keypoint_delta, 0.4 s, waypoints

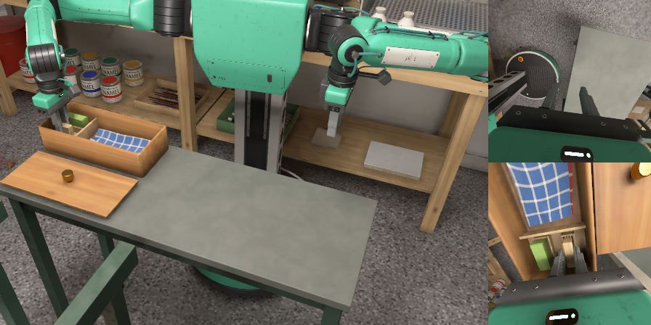R -495 765 1089, 0 100 0, -37 0 -93, 17. L 229 647 939, 0 100 -1, -37 -1 -93, 41. Base. Camera 831, 1 63 78, 100 -2 0

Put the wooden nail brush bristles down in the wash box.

R500509500497500492503500508 L500500500 B500500500
